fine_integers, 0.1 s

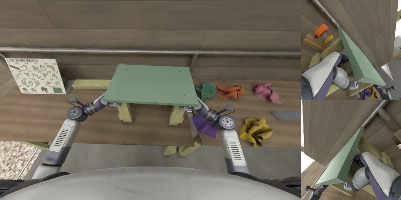R 453 -167 264, 7 100 0, 100 -7 0, 61, tips 15 9 124, 21 85 125, 4 86 125, -12 86 122, -28 88 109. L 474 166 266, -7 -100 0, -100 7 0, 60, tips 15 -9 125, 21 -84 126, 4 -85 125, -13 -85 122, -27 -88 109. Base. Head 0 52. Camera 125 0 699, 62 0 -79, 0 -100 0
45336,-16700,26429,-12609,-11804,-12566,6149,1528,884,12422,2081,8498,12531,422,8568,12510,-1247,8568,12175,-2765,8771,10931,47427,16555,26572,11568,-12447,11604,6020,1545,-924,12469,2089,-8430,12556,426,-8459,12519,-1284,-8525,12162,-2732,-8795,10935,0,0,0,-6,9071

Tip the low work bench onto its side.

45330,-16709,26425,-12611,-11805,-12564,6174,1537,860,12422,2078,8545,12502,419,8549,12507,-1251,8527,12175,-2759,8756,10935,47426,16565,26564,11568,-12444,11602,1581,1960,-4484,12125,2240,-6758,12463,376,-6837,12377,-1282,-8544,12163,-2732,-8790,10937,-1,1,0,-29,9071
